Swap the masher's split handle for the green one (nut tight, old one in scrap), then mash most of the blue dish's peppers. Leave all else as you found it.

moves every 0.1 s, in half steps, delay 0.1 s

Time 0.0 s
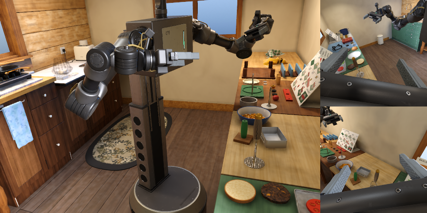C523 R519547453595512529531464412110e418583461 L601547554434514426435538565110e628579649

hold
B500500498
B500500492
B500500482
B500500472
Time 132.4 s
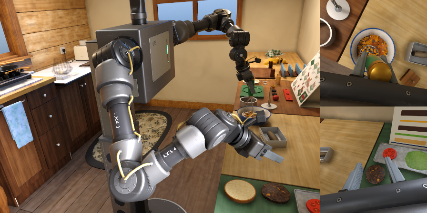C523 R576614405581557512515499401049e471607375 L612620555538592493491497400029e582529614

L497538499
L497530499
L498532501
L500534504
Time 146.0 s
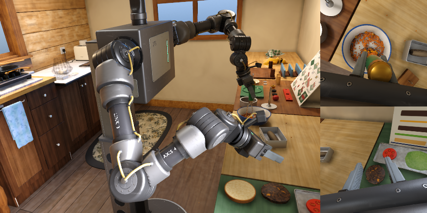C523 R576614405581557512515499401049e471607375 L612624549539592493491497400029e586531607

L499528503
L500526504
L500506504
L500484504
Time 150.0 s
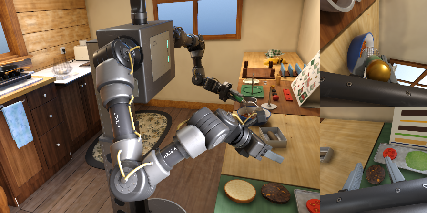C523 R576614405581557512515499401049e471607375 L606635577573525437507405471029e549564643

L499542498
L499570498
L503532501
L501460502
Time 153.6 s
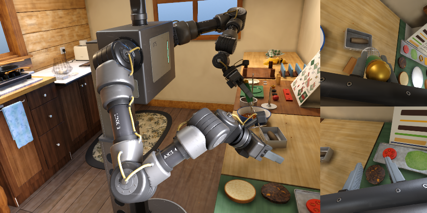C523 R576614405581557512515499401049e471607375 L593607504552570451471461413029e594528586

L473524378537528503500
L474522375535532504500
L474520375534534505500
L472520376534534505500e470498380
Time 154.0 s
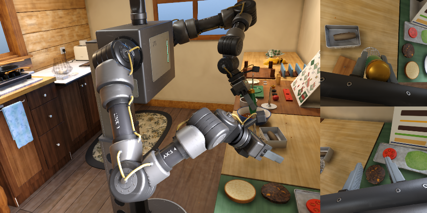C523 R576614405581557512515499401049e471607375 L588612477541583463452485414029e593520543

L472524383529532505500e464508381
L475530400524528504500e465518399
L483538423518522503500e473526427
L490540454511514503500
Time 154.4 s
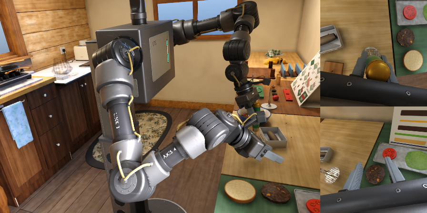C523 R576614405581557512515499401049e471607375 L584618457532590471436498423029e586523523

L496540479
L499534494500502500500
L500524500
L498514501
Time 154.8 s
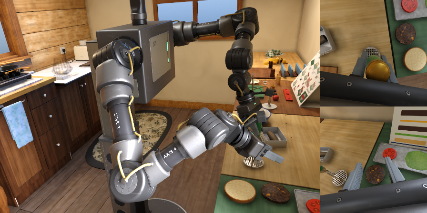C523 R576614405581557512515499401049e471607375 L583625454531591472434500425029e585527519

L500506500500500500500
hold
hold
hold
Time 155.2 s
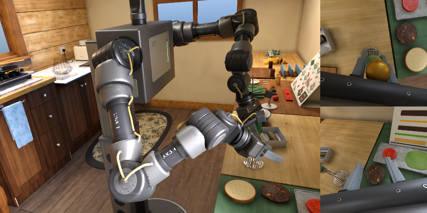C523 R576614405581557512515499401049e471607375 L583625454531591472434500425029e585529519

L501500502500500500500
hold
hold
hold
L500498500
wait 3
L500500500500500500531
hold
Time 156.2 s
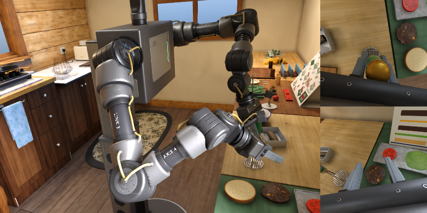C523 R576614405581557512515499401049e471607375 L583625454531591473434500425029e585529519

hold
hold
hold
hold
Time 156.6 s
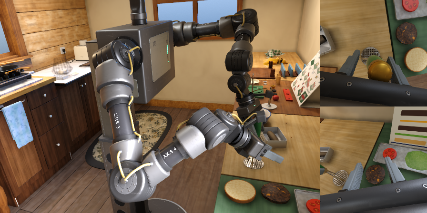C523 R576614405581557512515499401049e471607375 L583625454531591473434500425060e585529519

L498498501
L496492505
L493484507
L487464513
L481446519501500502500
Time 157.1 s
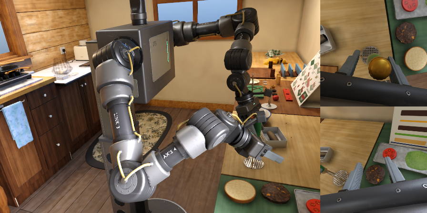C523 R576614405581557512515499401049e471607375 L582623455531591473434500425060e585526519

L481426526
L483418534
L493416542
L508422551
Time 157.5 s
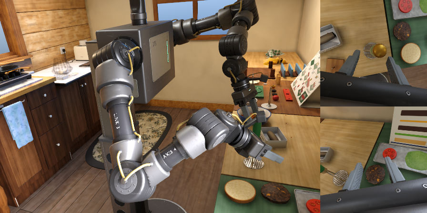C523 R576614405581557512515499401049e471607375 L579610460531591473434500425060e585518523

L526434557e508444570
L533446557e509452575
L530464545
L522476531500500500500
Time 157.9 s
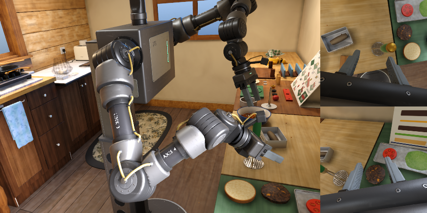C523 R576614405581557512515499401049e471607375 L584597471531591473434500425060e587505538

L511488517
hold
hold
hold
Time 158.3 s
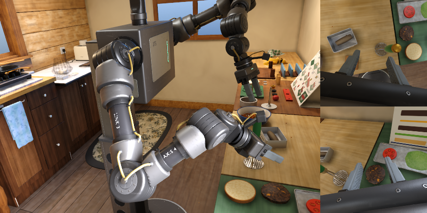C523 R576614405581557512515499401049e471607375 L585595474531591473434500425060e587505542

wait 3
L502500499
L503500501
hold
hold
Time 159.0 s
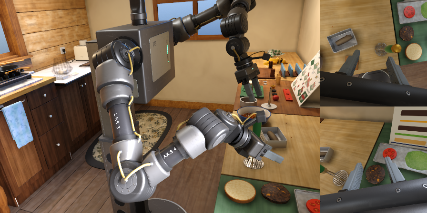C523 R576614405581557512515499401049e471607375 L586595473531591473434500425060e587505541

L500500500
hold
hold
hold
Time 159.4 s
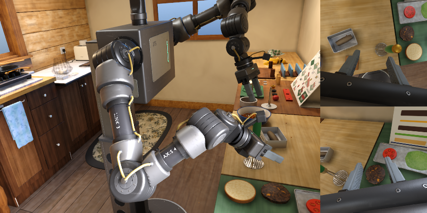C523 R576614405581557512515499401049e471607375 L586595474531591473434500425060e587505542

hold
hold
hold
hold
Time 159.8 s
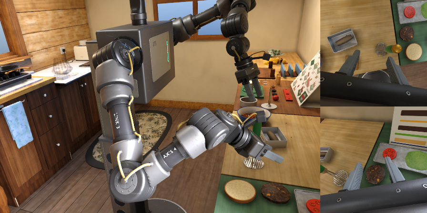C523 R576614405581557512515499401049e471607375 L586595473531591473434500425060e587505542

done
